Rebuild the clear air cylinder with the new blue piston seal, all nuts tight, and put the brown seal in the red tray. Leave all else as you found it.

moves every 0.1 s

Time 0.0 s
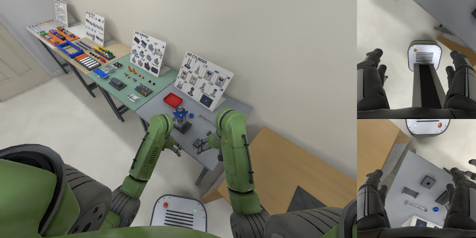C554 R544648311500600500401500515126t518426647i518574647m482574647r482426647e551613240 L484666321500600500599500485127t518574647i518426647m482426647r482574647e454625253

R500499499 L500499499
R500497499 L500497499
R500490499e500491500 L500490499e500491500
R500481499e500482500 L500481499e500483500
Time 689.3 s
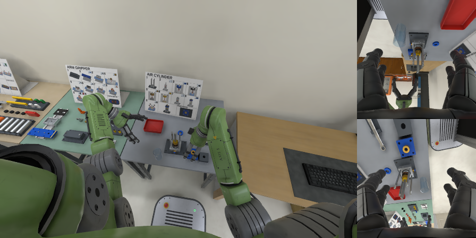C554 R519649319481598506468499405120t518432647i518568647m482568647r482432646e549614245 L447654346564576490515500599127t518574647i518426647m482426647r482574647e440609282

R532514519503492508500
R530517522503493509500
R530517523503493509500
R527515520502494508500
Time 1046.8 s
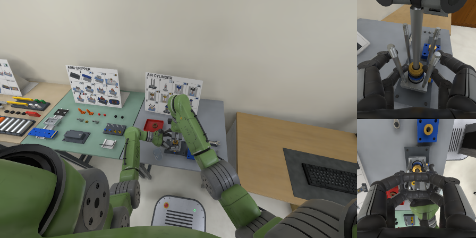C554 R501660341498600500485500401000t518495629i518501627m482504625r482499625e534613273 L497681342590543505505500400073t518544647i518456647m482476649r482520647e452637265

hold
Lr500493498
Lr500492498
hold
Lr500494499
Rt501518485
L501502499500505500500
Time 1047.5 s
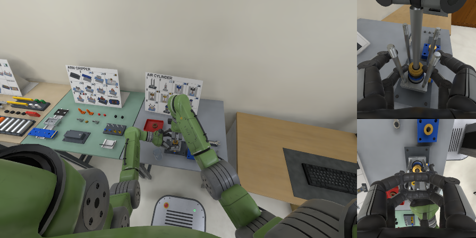C554 R501660341498600500485500401000t518495629i518501627m482504625r482499625e534613273 L497681342590543505505500400073t518544647i518456647m482476649r482519647e452637264

L501502500500512500500r500493499
L501502500500512500500r500492499
Rt499518486
L502502499499502500500m500511498r500492498
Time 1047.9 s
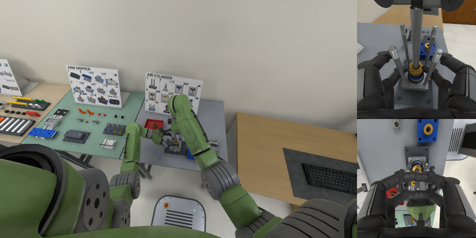C554 R501660341498600500485500401000t520495629i518501627m482504625r482499625e535613273 L497681342590542493493500400073t518544647i518456647m482479649r482519647e451636272

Lm500512498r500494498
Rt499518485
Lr500493498
L502502499500500500500
Lm500512498r500494499
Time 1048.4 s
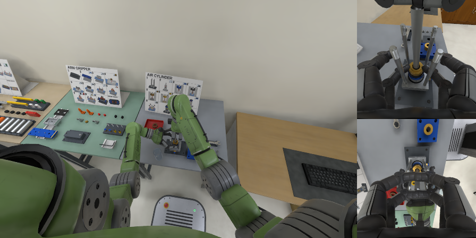C554 R501660341498600500485500401000t519495629i518501627m482504625r482499625e534613273 L497681342590542493492500400073t518544647i518456647m482479649r482520647e451636272

hold
Lr500493499
hold
hold
Lm500512498
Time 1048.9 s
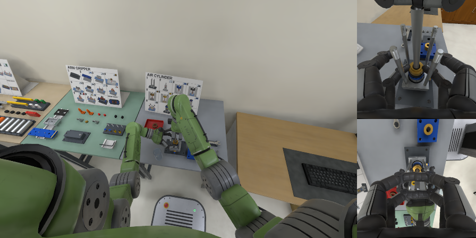C554 R501660341498600500485500401000t519495629i518501627m482504625r482499625e534613273 L497681342590543493492500400073t518544647i518456647m482480650r482520647e451636272

hold
Lm500513498r500492498
Lr500493498
hold
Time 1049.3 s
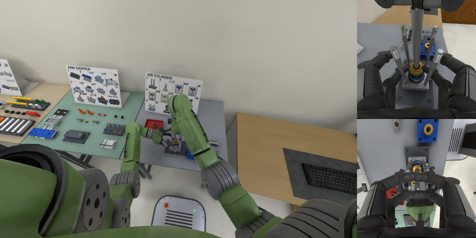C554 R501660341498600500485500401000t519495629i518501627m482504625r482499625e535613273 L497681342590543493492500400073t518544647i518456647m482480651r482520647e451636272

hold
Lr500492498
L503503498499501500500
L502503498499508500500
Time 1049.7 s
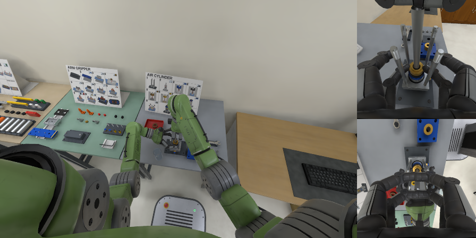C554 R501660341498600500485500401000t519495628i518501627m482504625r482499625e535613273 L497681342590543491490500400073t518544647i518456647m482479651r482521647e451636273

L502503499500513500500r500491498
Ri500474480 L503503499500511500500m500515497r500491498
Lm500513498r500492499
Rm500474483 L505503498r500487498
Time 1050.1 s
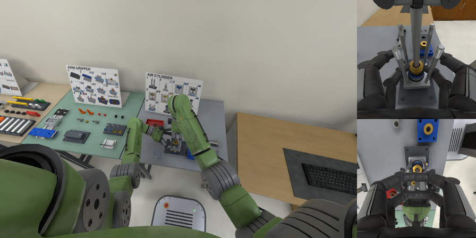C554 R501660341499600500485500401000t519495628i518501626m482504625r482499625e535613273 L496681342588543481478501402073t518544647i518456647m482479652r482522648e451634280

Rt499518487 Lr500485497
Lr500484497
hold
hold
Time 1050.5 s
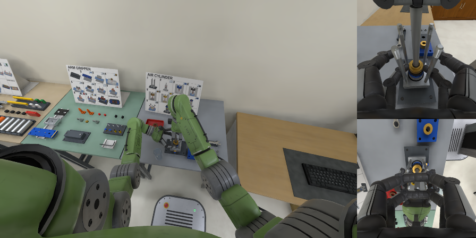C554 R501660341499600500485500401000t518496627i518502626m482504625r482499625e535613273 L497681342588543481479501402073t518544647i518456647m482478652r482521648e451634280

Rt501517488
hold
hold
L506503499499502499500m500515498r500485497
L506502499499508499500
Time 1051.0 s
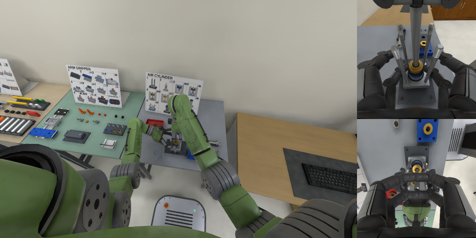C554 R502660341499600500485500401000t519496626i518502625m482504625r482499625e536613273 L497681342588543480478501402073t518544647i518456647m482477652r482521648e451634281

Ri500474482 L507502499499514500500
L507502500499512500500r500484496
hold
hold
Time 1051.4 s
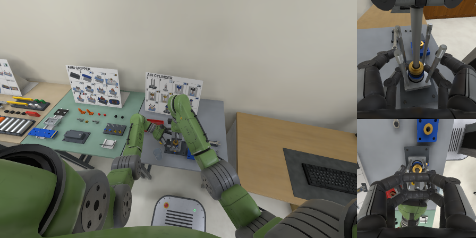C554 R501660341498600500485500401000t519495626i518503626m482505626r482499624e535613273 L497681342585543470466500406073t518544647i518456647m482477653r482523649e451631287

Ri500473480m500472481
Rt500522482i500469472 L503502499m500498498r500493499
Ri500468471m500470479r500528480 Lm500491498r500496500
Rm500469478r500530478 Lm500491498r500499500
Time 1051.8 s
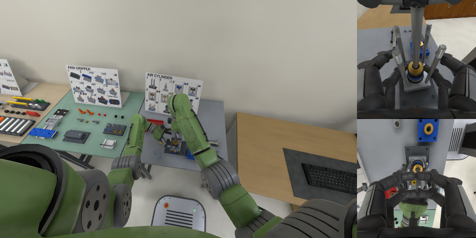C554 R501660342498600501485500401000t519492631i518506631m482508628r482494628e535613274 L497681341585543469466500406073t518544647i518456647m482474652r482522649e451631287

Rt499522482 Lm500491497r500504500
Rm500469478 L501499501500501500500m500496497r500507500
Rt499519484i500472474 L500499501m500499497r500510500
Lm500504497r500505500
